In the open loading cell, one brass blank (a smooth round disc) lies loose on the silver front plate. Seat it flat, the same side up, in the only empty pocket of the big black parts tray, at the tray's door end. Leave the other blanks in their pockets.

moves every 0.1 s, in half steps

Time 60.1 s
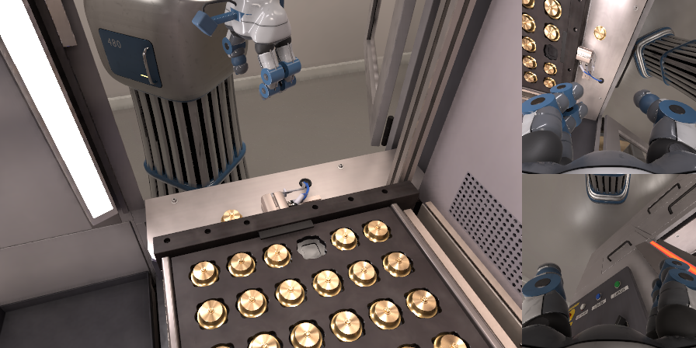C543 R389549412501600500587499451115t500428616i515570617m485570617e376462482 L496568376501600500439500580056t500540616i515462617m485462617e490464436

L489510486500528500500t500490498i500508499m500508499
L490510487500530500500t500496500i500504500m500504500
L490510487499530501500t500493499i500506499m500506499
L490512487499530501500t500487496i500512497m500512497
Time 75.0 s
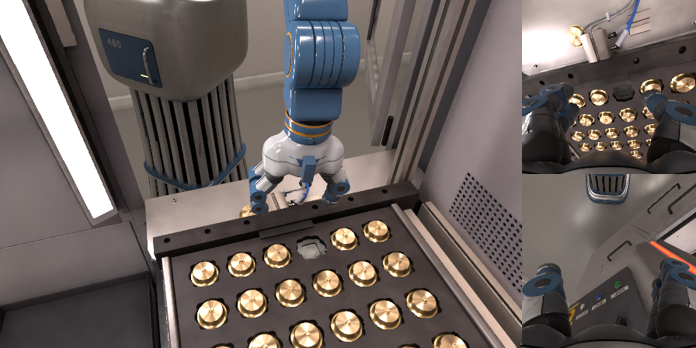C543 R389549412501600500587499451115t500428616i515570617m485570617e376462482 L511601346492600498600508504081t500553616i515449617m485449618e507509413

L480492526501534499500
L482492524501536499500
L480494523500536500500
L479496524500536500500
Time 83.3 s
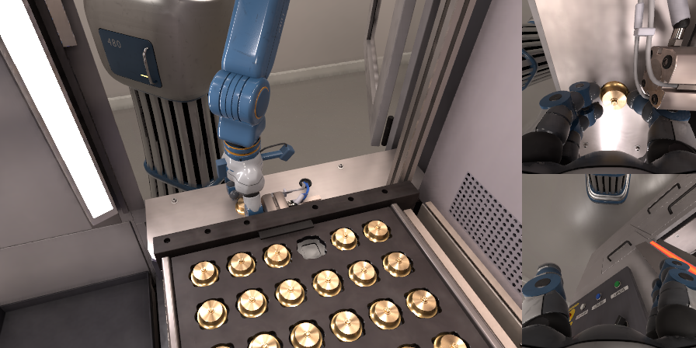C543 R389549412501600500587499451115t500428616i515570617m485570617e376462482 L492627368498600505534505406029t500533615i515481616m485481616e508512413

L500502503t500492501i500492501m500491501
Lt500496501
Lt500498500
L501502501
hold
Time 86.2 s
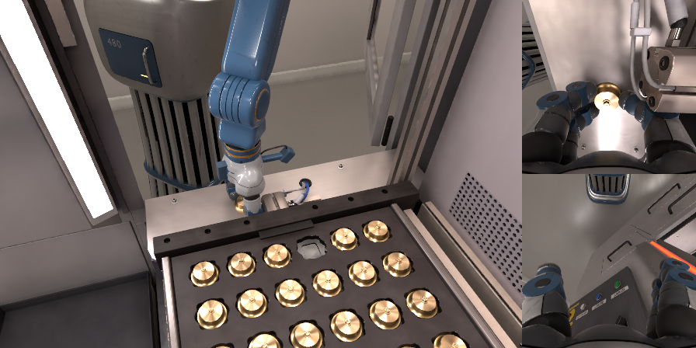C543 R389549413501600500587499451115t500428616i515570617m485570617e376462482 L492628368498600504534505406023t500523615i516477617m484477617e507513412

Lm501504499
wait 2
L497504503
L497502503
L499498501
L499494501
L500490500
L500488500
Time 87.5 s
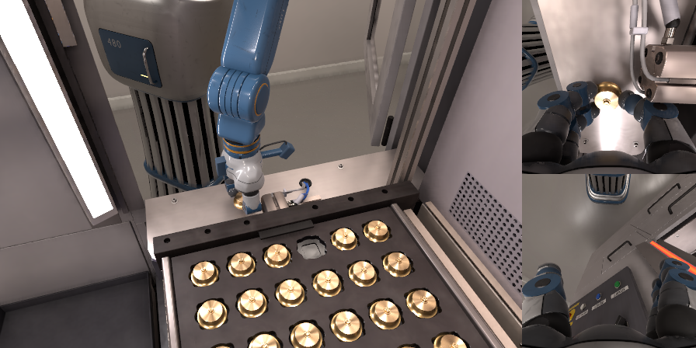C543 R389549412501600500587499451115t500428616i515570617m485570617e376462482 L492625368498600505534505406023t500523616i516477618m484477618e508511413

hold
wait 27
L500496500
L500494500
L500490503
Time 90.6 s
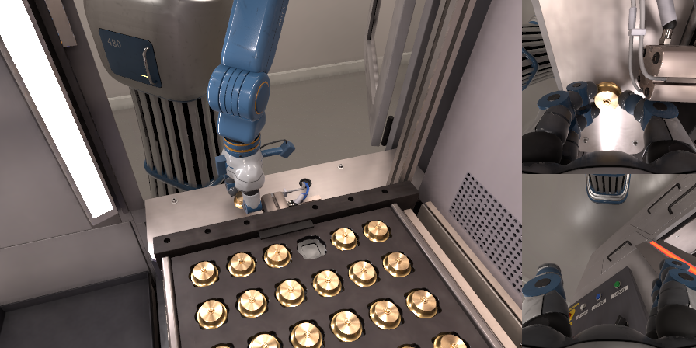C543 R389549412501600500587499451115t500428616i515570617m485570617e376462482 L492624368498600505534505406023t500523616i516477618m484477618e508511413

L500488503
L500486500
L499484501
L500482503
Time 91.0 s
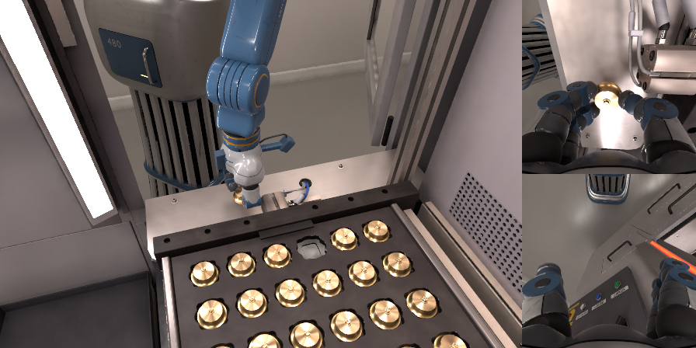C543 R389549412501600500587499451115t500428616i515570617m485570617e376462482 L491621368498600505534505406023t500523616i516477618m484477618e508508414

L499482501
L499482501
L500482500
L503482500
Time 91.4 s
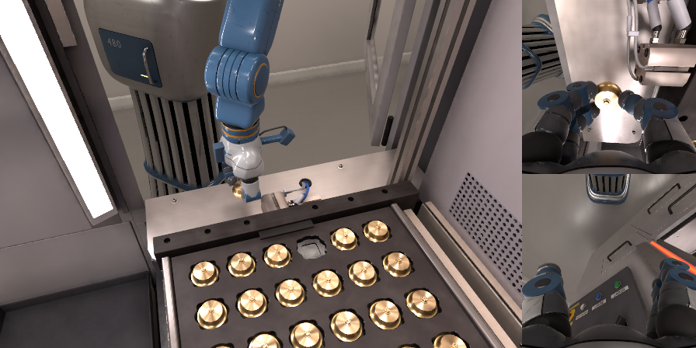C543 R389549412501600500587499451115t500428616i515570617m485570617e376462482 L491618368498600505534505406023t500523615i516477618m484477618e508505415

L501484501
L500484500
L500482500
L500482500500498500500
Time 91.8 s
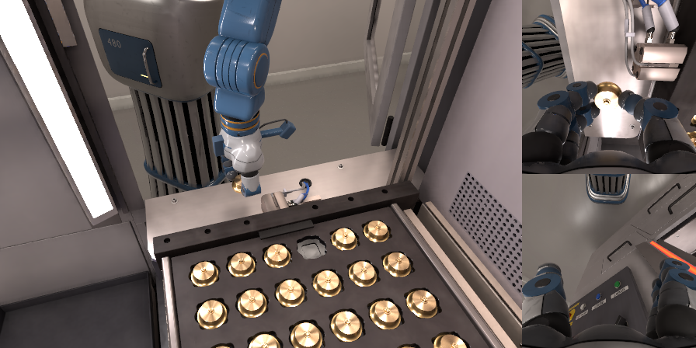C543 R389549412501600500587499451115t500428616i515570617m485570617e376462482 L492614368498600505534505406023t500523615i516477618m484477618e508503416

L503482500500496500500
L504482499500494500500
L504482496500492500500
L503484494500490500500
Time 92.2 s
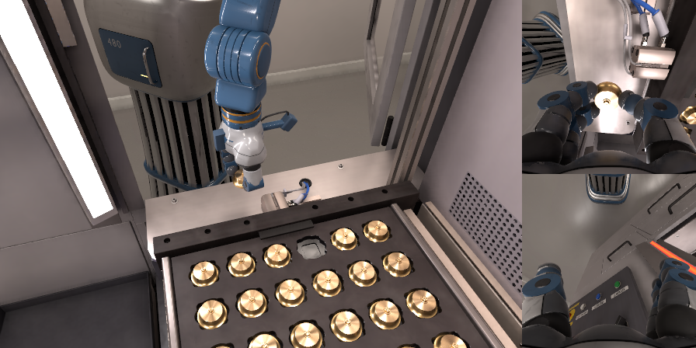C543 R389549412501600500587499451115t500428616i515570617m485570617e376462482 L492610367498600504539505408023t500522615i516477618m484477618e508500417

L504490496500490500500
L506494497500492500500
L506496497
L504496496500496500500
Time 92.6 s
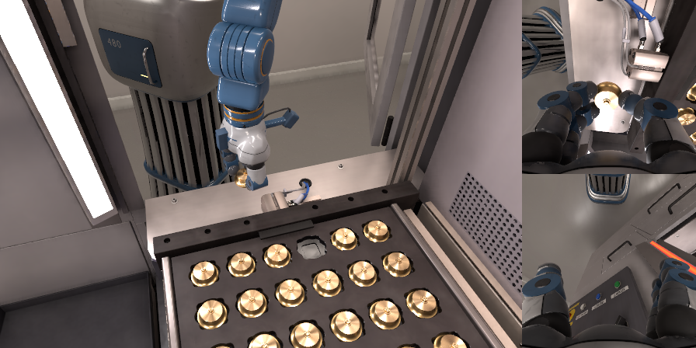C543 R389549412501600500587499451115t500428616i515570617m485570617e376462482 L493609366497600504543505410023t500522615i516477618m484477618e508500417

hold
hold
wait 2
L501500499500498500500
L503498497500496500500
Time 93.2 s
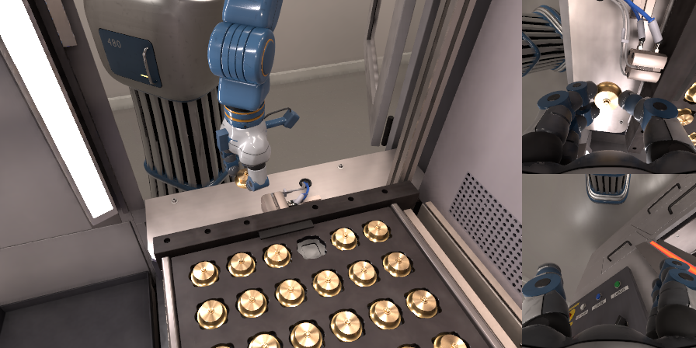C543 R389549412501600500587499451115t500428616i515570617m485570617e376462482 L493609366497600504545505411023t500522615i516477618m484477618e508500417

L506498497500496500500
L506496497500494500500
L504498496500490500500
L506496491500488500500
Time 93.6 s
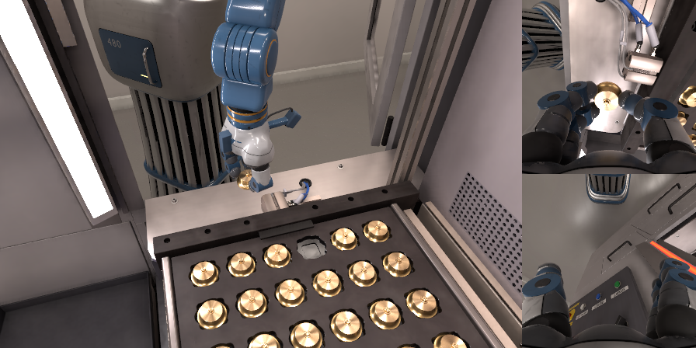C543 R389549412501600500587499451115t500428616i515570617m485570617e376462482 L494609365497600504549505413023t500522615i516477618m484477618e508500417

L508496491500486500500
L508498491500484500500
L510498490500482500500
L510498487500480500500
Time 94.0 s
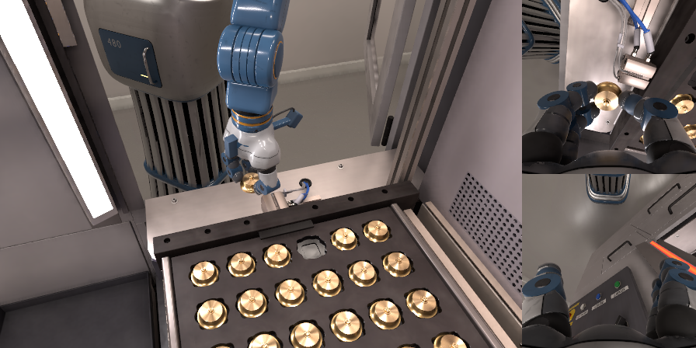C543 R389549412501600500587499451115t500428616i515570617m485570617e376462482 L496609363496600504560505420023t500522615i516477618m484477618e508501416

L510500487500478500500
L510500487499476499500
L510498490499474499500
L510498490500474500500
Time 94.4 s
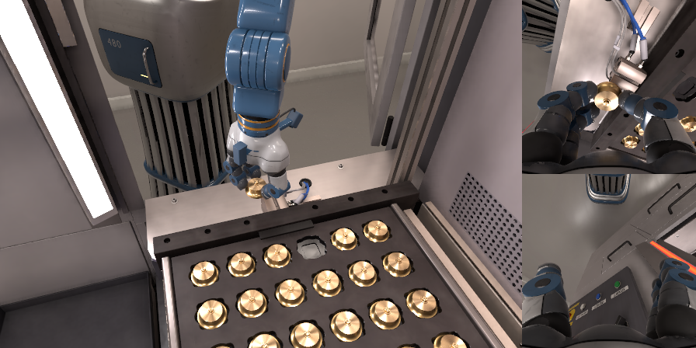C543 R389549412501600500587499451115t500428616i515570617m485570617e376462482 L499609360496600503574505432023t500522615i516477618m484477618e508502415

L511500489500474500500
L511500489500474500500
L511498489500474500500
L511498489500472500500
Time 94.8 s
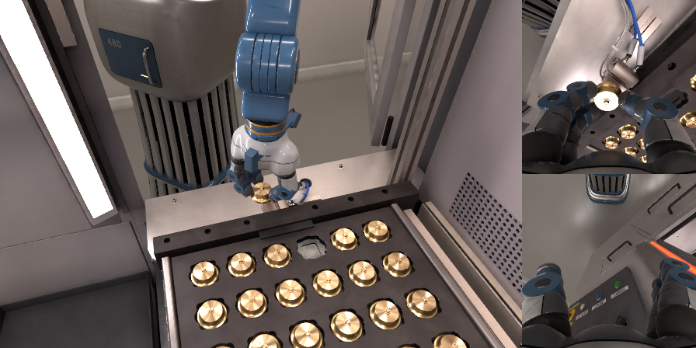C543 R389549412501600500587499451115t500428616i515570617m485570617e376462482 L501609358496600502586505449023t500522615i516477618m484477618e507504415

L511498489500472500500
L510498487500472500500
L510498487500472500500
L511498489500472500500
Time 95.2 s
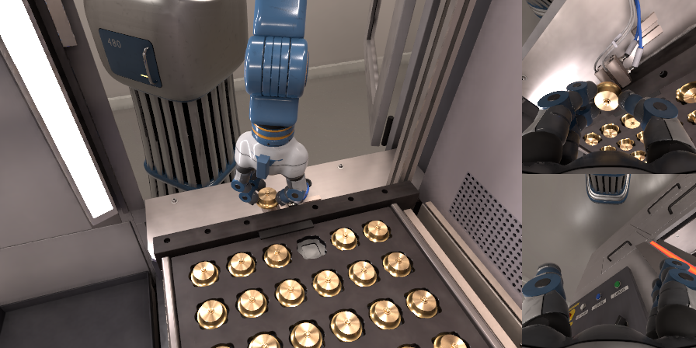C543 R389549412501600500587499451115t500428616i515570617m485570617e376462482 L503609355495600502595505469023t500522615i516477618m484477618e507506414

L511498489500472500500
L511498489500472500500
L511498489500472500500
L511498489500472500500
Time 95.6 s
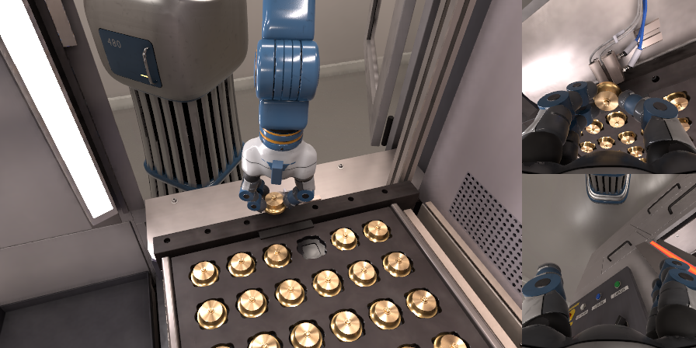C543 R389549412501600500587499451115t500428616i515570617m485570617e376462482 L505609352495600501599505491023t500522615i516477618m484477618e506508413

L511498489500472500500
L511498489500474500500
L511498489500474500500
L511498489500474500500
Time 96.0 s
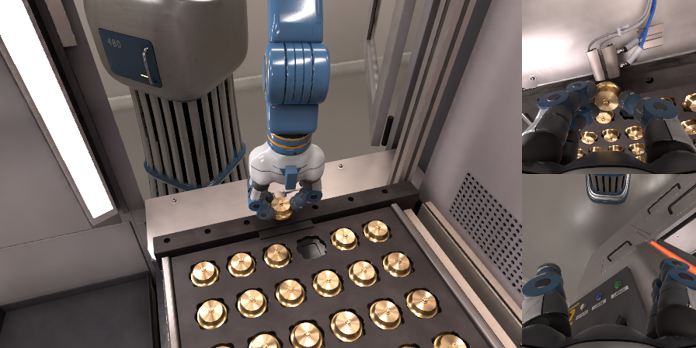C543 R389549412501600500587499451115t500428616i515570617m485570617e376462482 L508609350495600500599505512023t500522615i516477618m484477618e505510412

L511498489500476500500
L508498489500476500500
L508498489500478500500
L511498489500478500500
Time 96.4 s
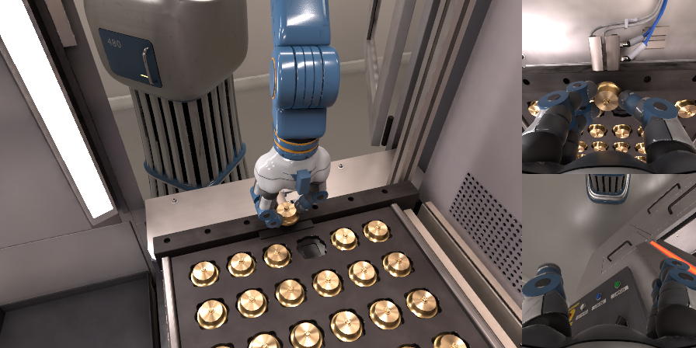C543 R389549412501600500587499451115t500428616i515570617m485570617e376462482 L509609347495600499595505530023t500522615i516477618m484477618e504512411

L511498489500480500500
L511498489500482500500
L511498489500482500500
L510500490500482500500
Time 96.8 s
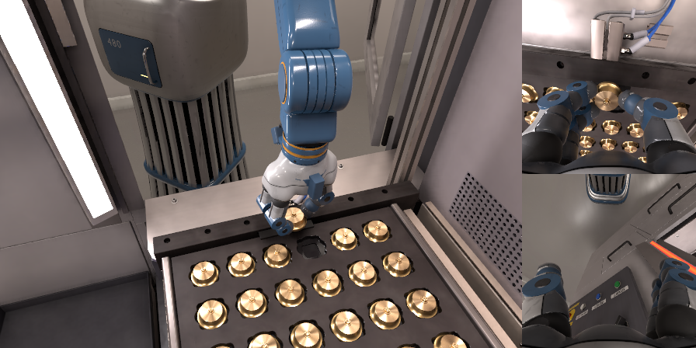C543 R389549412501600500587499451115t500428616i515570617m485570617e376462482 L512609344495600499590505544023t500522615i516477618m484477618e504516410

L510498490500484500500
L511498489500486500500
L510498487500488500500
L510498487500490500500
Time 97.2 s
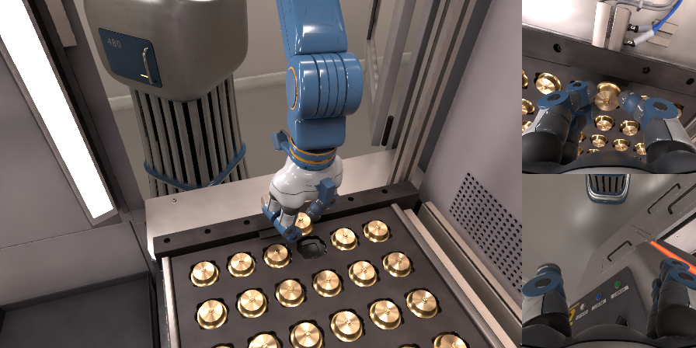C543 R389549412501600500587499451115t500428616i515570617m485570617e376462482 L514609341495600498584505554023t500522615i516477618m484477618e503520409

L511500489500492500500
L513500487500494500500
L511502489500496500500
L510502490
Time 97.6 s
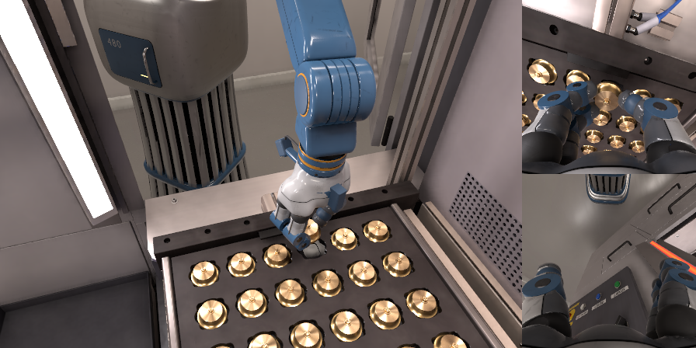C543 R389549412501600500587499451115t500428616i515570617m485570617e376462482 L516609339495600498581505558023t500522615i516477618m484477618e502526408

L508504491
L506506494
L503506497
L503506497
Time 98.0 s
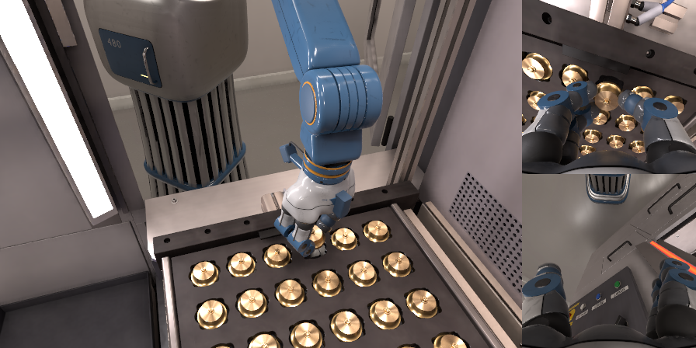C543 R389549412501600500587499451115t500428616i515570617m485570617e376462482 L518610337495600498581505558023t500522615i516477618m484477618e500533408

L503508497
L501508499
L500506500
L500502500
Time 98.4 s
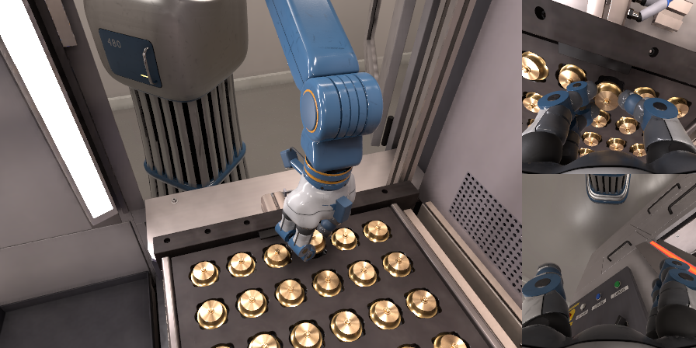C543 R389549412501600500587499451115t500428616i515570617m485570617e376462482 L518612336495600498581505558023t500522615i516477618m484477617e499537408

L500502500
hold
L501500501
hold
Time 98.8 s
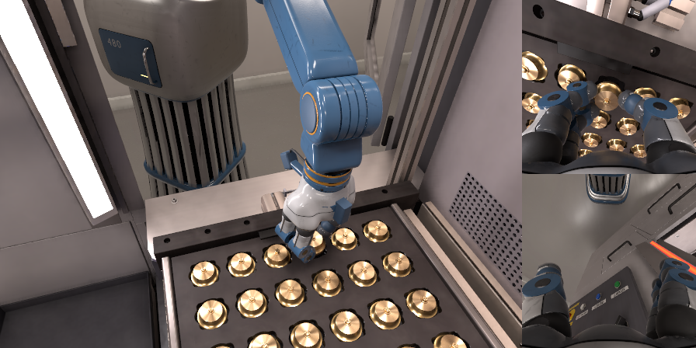C543 R389549412501600500587499451115t500428616i515570617m485570617e376462482 L518613336495600498581505558023t500522615i516477618m484477618e498539408

hold
hold
L500498500
hold
L500500500
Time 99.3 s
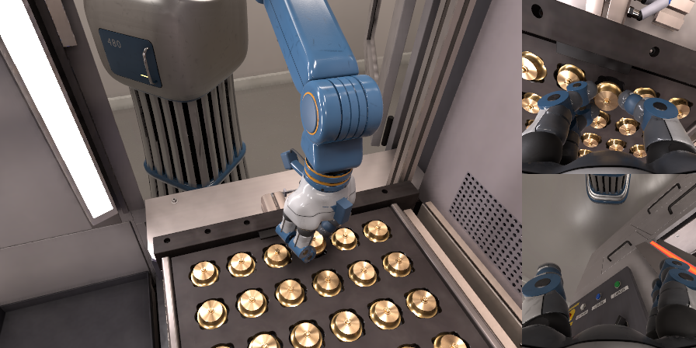C543 R389549412501600500587499451115t500428616i515570617m485570617e376462482 L518613336495600498581505558023t500522615i516477618m484477618e498539408

L500502503
hold
L501502504
hold
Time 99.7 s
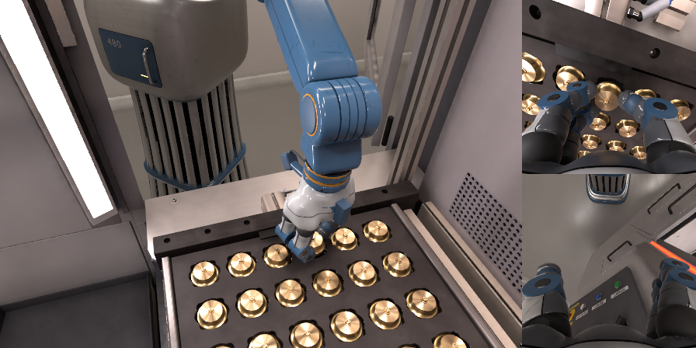C543 R389549412501600500587499451115t500428616i515570617m485570617e376462482 L518614337495600498581505558023t500522615i516477618m484477618e499538408

L500502503
L500502500
L500502500
hold
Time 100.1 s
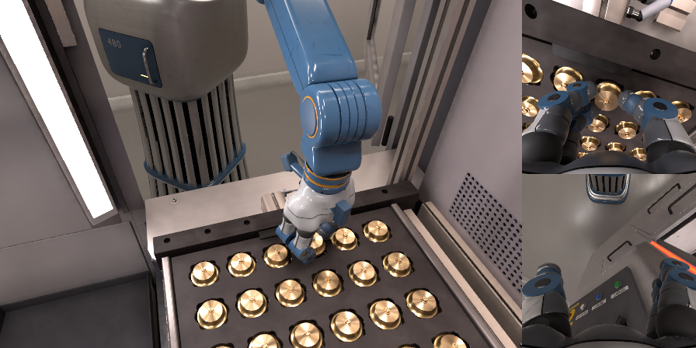C543 R389549412501600500587499451115t500428616i515570617m485570617e376462482 L518615337495600498581505558022t500522615i516477618m484477617e499539408

hold
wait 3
L501500501
L501502501
L499502501
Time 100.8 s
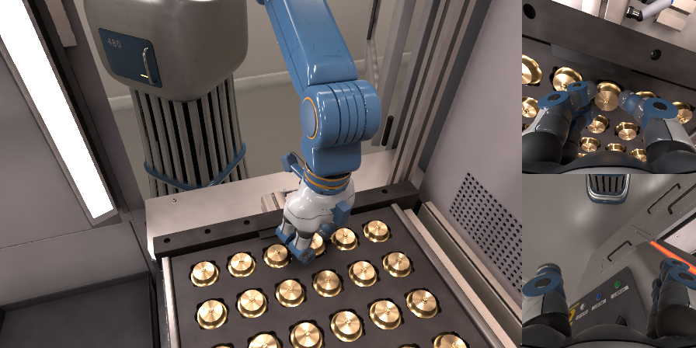C543 R389549412501600500587499451115t500428616i515570617m485570617e376462482 L518615337495600498581505558022t500522615i516477618m484477618e499539408

L499502501
L501502501
L501504501
hold
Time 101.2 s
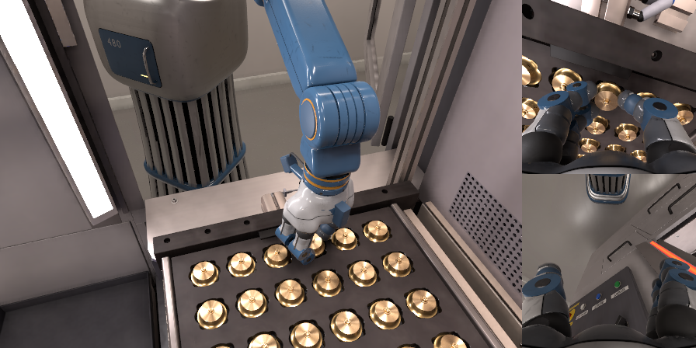C543 R389549413501600500587499451115t500428616i515570617m485570617e376462482 L518615337495600498581505558022t500522615i516477618m484477618e499540408

hold
L500502500
L500498500
hold
hold
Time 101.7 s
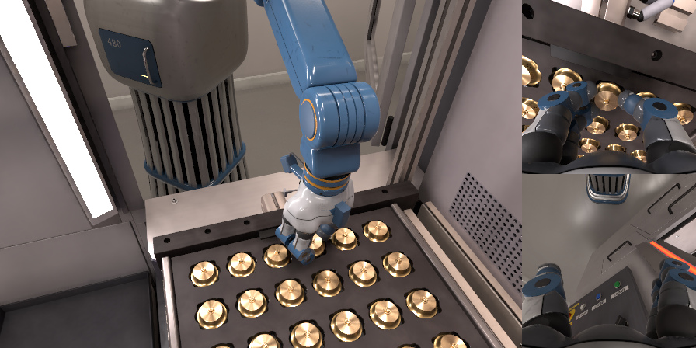C543 R389549412501600500587499451115t500428616i515570617m485570617e376462482 L518615337495600498581505558022t500522615i516477618m484477618e499539408

hold
Lt500499499i500502499m500502499
Lt500499500i500499500m500501500
Lt500501500m500499500
Lt500502500i500498500m500498500
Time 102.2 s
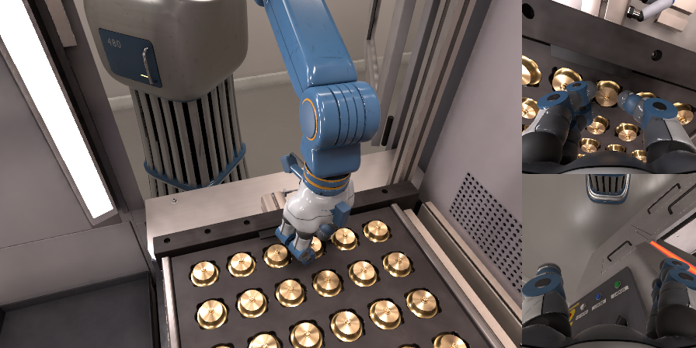C543 R389549412501600500587499451115t500428616i515570617m485570617e376462482 L518615337495600498581505558022t500522615i516477618m484477618e499539408

Lt500506500i500496500m500496500
hold
Lt500504501i499497500m501498500
hold
Lt500502501
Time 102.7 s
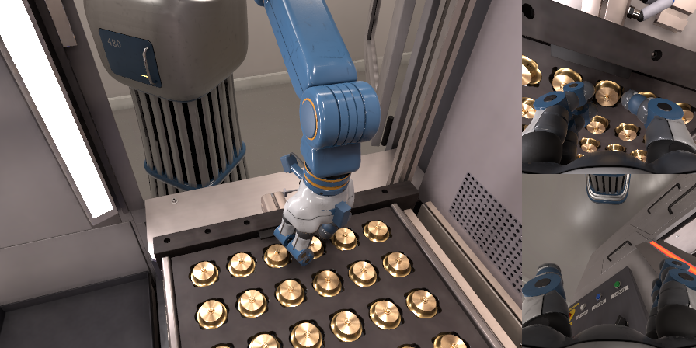C543 R389549412501600500587499451115t500428616i515570617m485570617e376462482 L518615337495600498581505558031t500527616i515473618m485474618e499539408

hold
hold
L501498501
L500492500
L500486500
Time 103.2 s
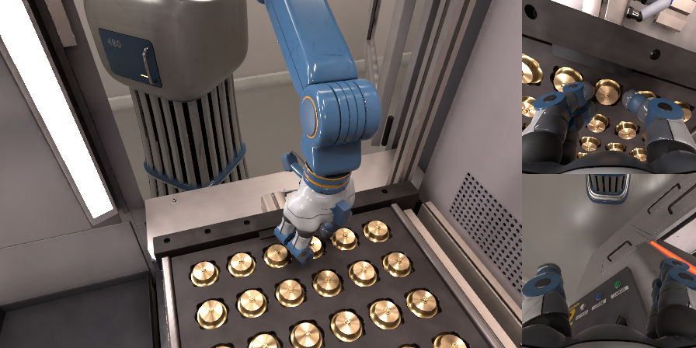C543 R389549412501600500587499451115t500428616i515570617m485570617e376462482 L518614337495600498581505558032t500528616i515473618m485474618e499538408

L500480503
L500474503
L499468501
L499466501
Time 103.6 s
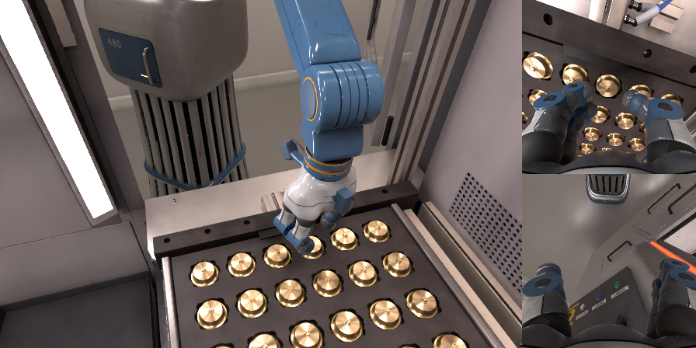C543 R389549412501600500587499451115t500428616i515570617m485570617e376462482 L518609337495600498581505558032t500528616i515473618m485474618e501531408

L501468501
L500480500
hold
hold
hold
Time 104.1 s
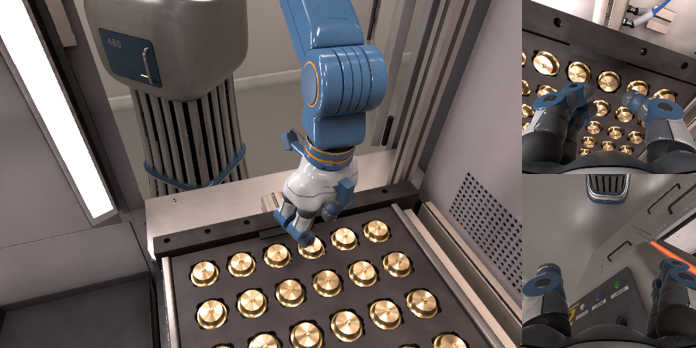C543 R389549412501600500587499451115t500428616i515570617m485570617e376462482 L518605337495600498581505558032t500528616i515473618m485474618e501527408

L500492503t500505500i500495500m500495500
L500482503t500510500i500490500m500489500
L500476506t500515500i500484500m500484500
L496474510t500518500i500481500m500481500
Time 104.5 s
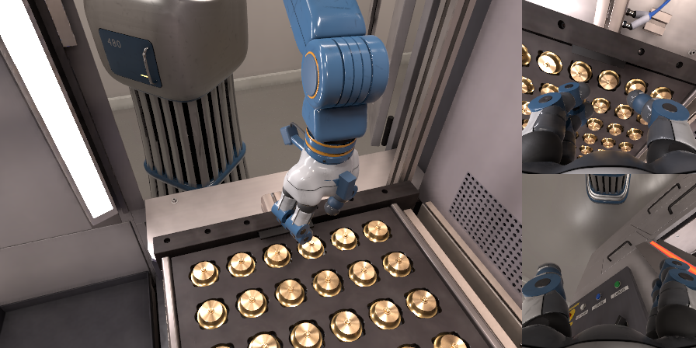C543 R389549412501600500587499451115t500428616i515570617m485570617e376462482 L518602338495600498581505558042t500534616i515468618m485469618e502522408

L493470513t500520500i500480500m500479500
L490466518t500521499i500479499m500479499
L487462524t500520499i500481499m500479499
L485460530t500519499i500482500m500482500
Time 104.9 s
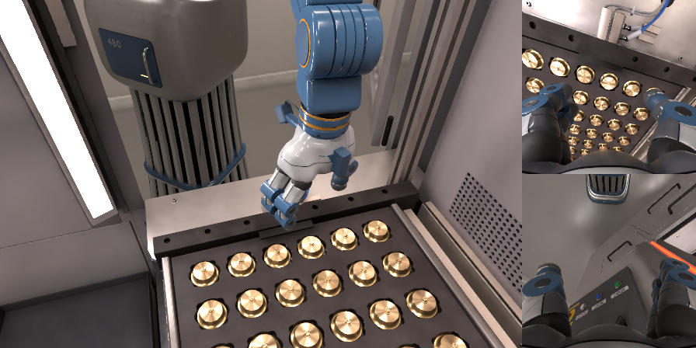C543 R389549412501600500587499451115t500428616i515570617m485570617e376462482 L516595342495600498581505558090t500558616i515445618m485444618e504510411

L483462537t500513500
L481462543
L478462545t500504499i500495499m500496499
L476462550
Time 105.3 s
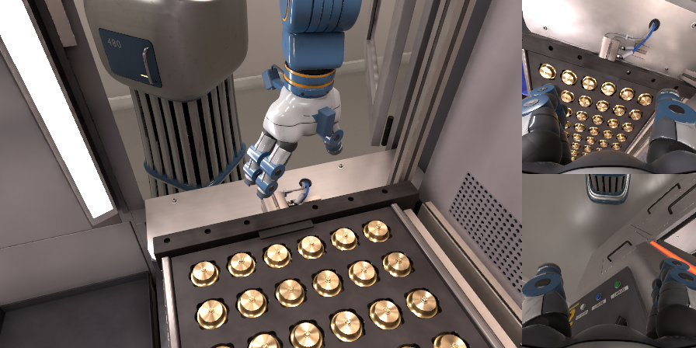C543 R389549412501600500587499451115t500428616i515570617m485570617e376462482 L511586350495600498581505558114t500571616i515432618m485432618e504494417

L476464550e503440537
L476466550
L476470547m500499500
L478474545
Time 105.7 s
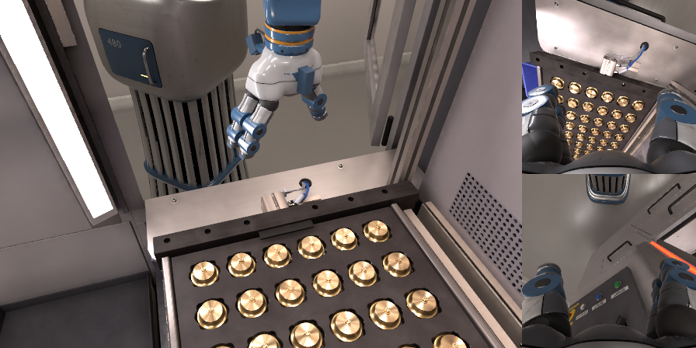C543 R389549412501600500587499451115t500428616i515570617m485570617e376462482 L506579361495600498581505558114t500572615i515430617m485430617e504481425

L478478540
L478482537
L483486531
L488488527
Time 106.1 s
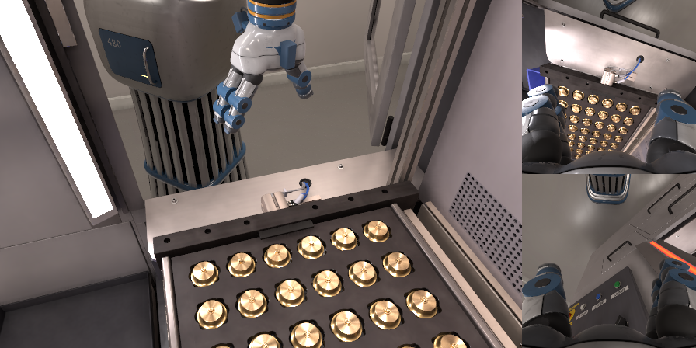C543 R389549412501600500587499451115t500428616i515570617m485570617e376462482 L501575369495600498581505558114t500572615i515430617m485429617e503473431

L490492521
L492496517
L494496511
L497498506
